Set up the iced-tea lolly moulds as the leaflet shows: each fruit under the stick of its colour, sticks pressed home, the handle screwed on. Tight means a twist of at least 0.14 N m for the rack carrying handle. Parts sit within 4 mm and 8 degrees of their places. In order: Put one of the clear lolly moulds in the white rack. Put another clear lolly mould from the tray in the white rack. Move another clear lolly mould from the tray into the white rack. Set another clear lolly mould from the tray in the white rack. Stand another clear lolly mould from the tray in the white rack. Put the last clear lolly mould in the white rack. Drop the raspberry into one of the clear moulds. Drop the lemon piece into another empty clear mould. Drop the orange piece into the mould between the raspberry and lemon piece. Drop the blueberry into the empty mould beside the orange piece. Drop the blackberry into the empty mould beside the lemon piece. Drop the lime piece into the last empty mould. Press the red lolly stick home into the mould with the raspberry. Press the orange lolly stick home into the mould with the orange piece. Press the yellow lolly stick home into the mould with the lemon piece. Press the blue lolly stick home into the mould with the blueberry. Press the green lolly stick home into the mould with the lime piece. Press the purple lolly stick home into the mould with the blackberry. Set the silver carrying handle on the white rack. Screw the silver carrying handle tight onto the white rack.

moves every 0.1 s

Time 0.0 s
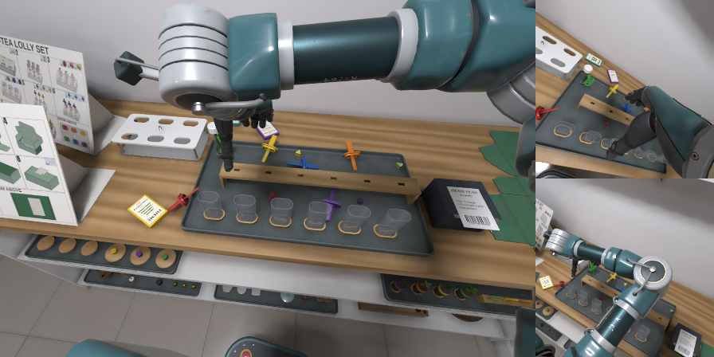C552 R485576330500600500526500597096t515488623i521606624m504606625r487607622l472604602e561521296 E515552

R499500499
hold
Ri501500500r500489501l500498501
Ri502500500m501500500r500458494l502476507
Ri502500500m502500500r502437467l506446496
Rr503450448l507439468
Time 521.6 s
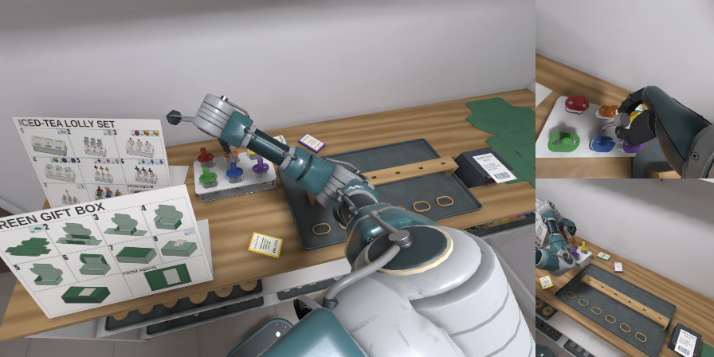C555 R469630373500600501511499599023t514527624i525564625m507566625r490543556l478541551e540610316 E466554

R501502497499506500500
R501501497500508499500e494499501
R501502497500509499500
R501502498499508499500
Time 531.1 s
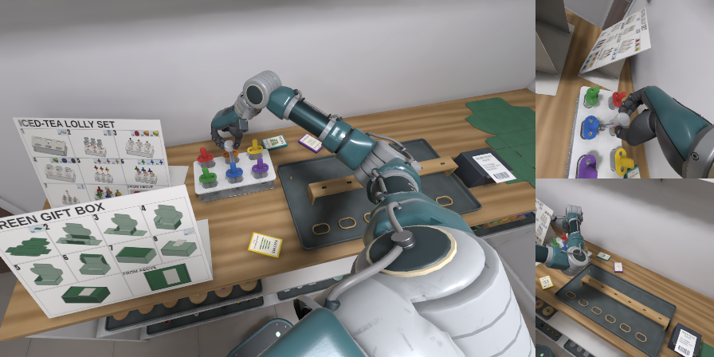C555 R469630372499600500404499528024t515527624i524565625m506566625r490540560l479540554e559597321 E466554

R500499499500505500500l501501498
R500500499500507500500r500501497l500501498
R500500499500508500500
R500500499500507500500
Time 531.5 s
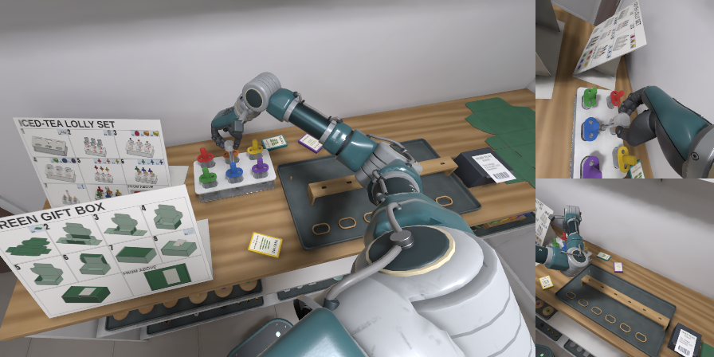C555 R469630373499600500407499536023t513527624i524565625m506566625r490541558l479541552e559597321 E466554

R500500499500506499500t505529489i498487496m499483493r500501498l500501498
R500500499500505499500
hold
hold
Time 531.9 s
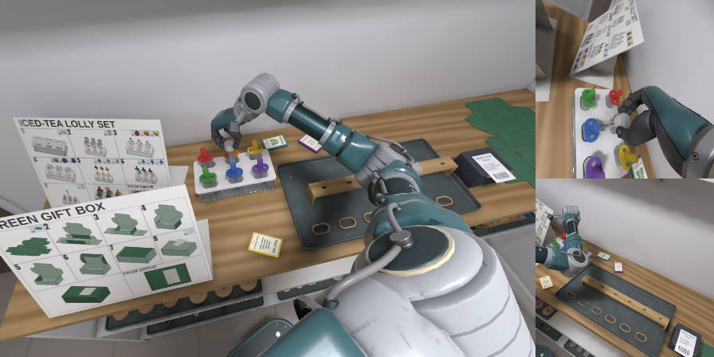C555 R469630372500600500409500541023t512527624i524564625m506567625r490542556l478542551e559597321 E466554

R501501499501501500500t508529489r500501500
R501501499501503500500
R501500499500504500500
R501500500500505500500
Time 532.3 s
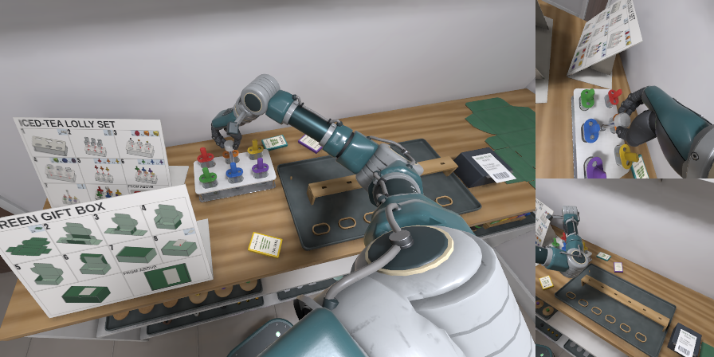C555 R469630372499600500410499544023t512527624i524564625m506567625r490543556l478542551e560597320 E466554

R501501500500504500500
R501501500500504499500
Rt510529489
hold
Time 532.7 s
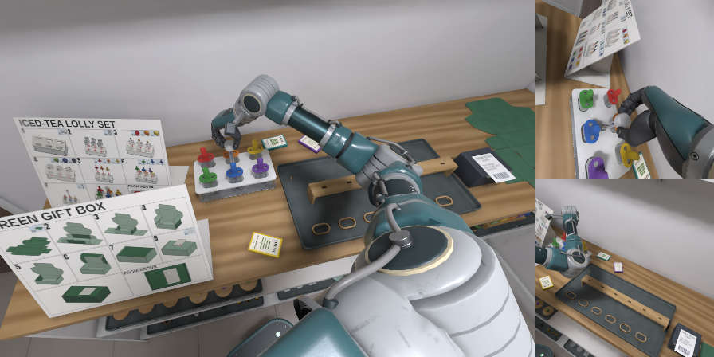C554 R469630373500600500412500547024t512527624i525564625m506567626r490543556l478542551e560598321 E466554

hold
Rt506515496i499494498m499491497
Rt499500500i500499500m500499500
Rt499499500i500501500m500501500
Rt499499500i500502500m500501500
Rt500499500i499502500m500502500
Rt500498500i499502500m500502500
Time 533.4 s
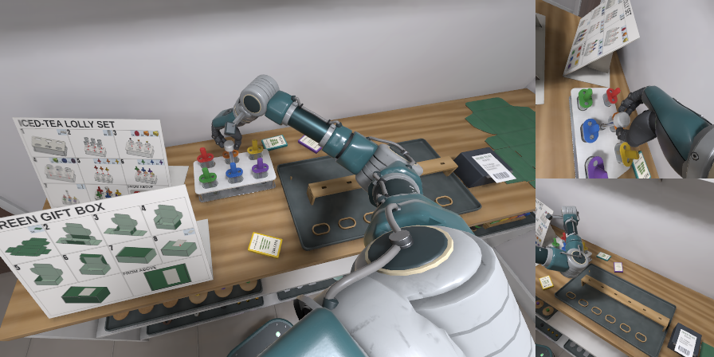C555 R469630373500600500412500548029t512525624i525568625m506570626r490543556l478542551e560598320 E466554

Rt501492500i499508500m500508500r500499502l500499503
Rt502487500i499516500m500512499r500498506
Rt502488500r500499505l501498506
R499499498t502493500i500507500r500499503l500499503
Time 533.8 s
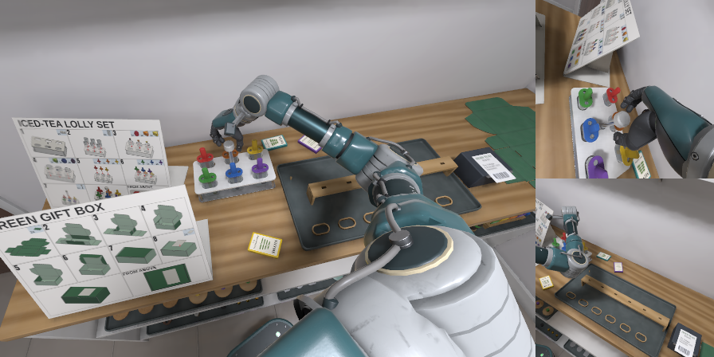C555 R469630373500600500412500548052t513514624i523582625m506580625r490541561l478540554e560598320 E466554

Rm500502500r500500502
Ri500499500r500500502l500500502
Rr500500502
Rr500500502
Rr500500502l500500502
hold
Rr500499501
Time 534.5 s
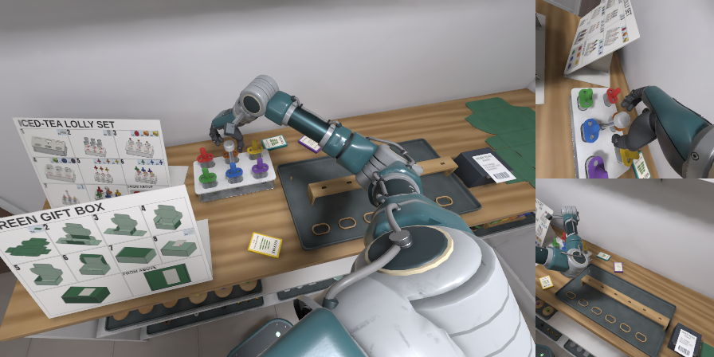C555 R469630373500600500412500548056t515511624i524583625m506582625r490541565l478540559e559598320 E466554

R500494498t500495500i500505500m500506500r500499501l501499501
R499485498t500489500i500511500m500511500
R499475499t500484500i500513500m500516500
R499467499t501484499i500513500m500517500
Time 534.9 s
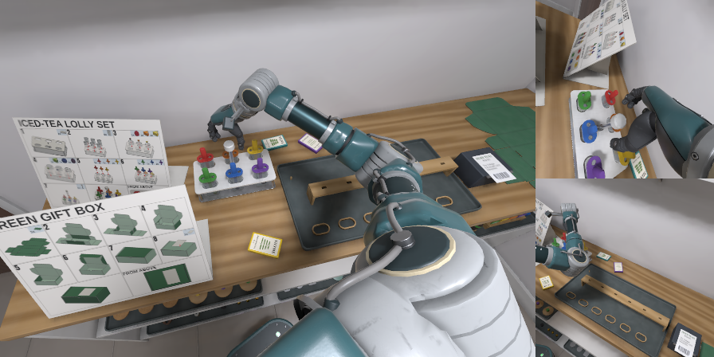C555 R469625373500600500412500548077t514501624i524593625m506593625r490540566l479539560e559596321 E466554

R504464497t501487499i500510500m500513500
R510468494
R520476492500501500500i500505499m500503500
R529484490
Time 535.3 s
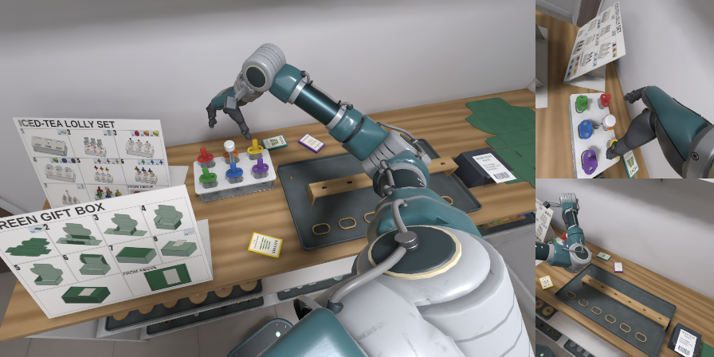C555 R473612371500600500412500548096t515488623i524604625m506606625r490540566l479539560e563591323 E466554

R536490488500502500500
R538491488500502500500
R538490489500502500500
R537490489499502500500
